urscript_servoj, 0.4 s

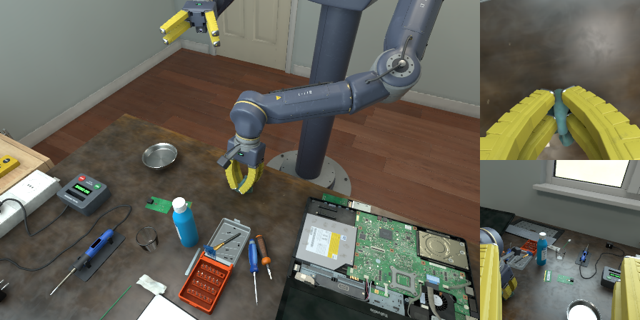R joints 27 39 -32 129 35 -54 -135, 622 -146 345, 85 50 -15, 51 -86 0, 110. L joints 58 15 -74 65 74 -89 -97, 721 102 9, 24 3 -97, 14 -99 0, 5. Camera 1119 451 665, -52 -46 -72, -64 77 -3
servoj([0.4768, 0.6810, -0.5545, 2.2511, 0.6034, -0.9364, -2.3593]) # right
rq_move(0) # right
servoj([1.0080, 0.2649, -1.2842, 1.1308, 1.2877, -1.5596, -1.6851]) # left
rq_move(243) # left

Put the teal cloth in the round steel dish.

servoj([0.4079, 0.7510, -0.5015, 2.3452, 0.6180, -0.9450, -2.3288]) # right
servoj([0.9885, 0.3064, -1.2926, 1.2169, 1.2795, -1.5823, -1.6338]) # left
rq_move(245) # left
